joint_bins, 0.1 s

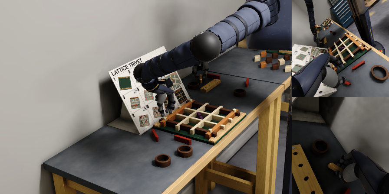R joints 0 72 -45 101 24 -21 48, 405 -402 24, 0 0 -100, 99 16 0, 7, tips 15 35 124, 24 57 125, 6 58 125, -10 41 62, -21 40 56. L joints 74 66 -103 92 123 -64 -101, 413 308 142, 0 0 -100, 37 93 0, 23, tips 15 -28 124, 24 -66 126, 6 -66 126, -10 -40 66, -21 -39 59. Torso joints 886. Base. Camera -2 1783 866, 29 -87 -39, -95 -29 -6

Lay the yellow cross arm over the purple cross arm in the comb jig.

128 128 128 128 128 128 128 0 128 128 128 128 128 128 128 128 128 128 128 127 128 128 128 128 128 128 128 128 128 128 63 128 128 128 128 128 128 128 128 128 128 128 128 128 128 128 128 128 128 128
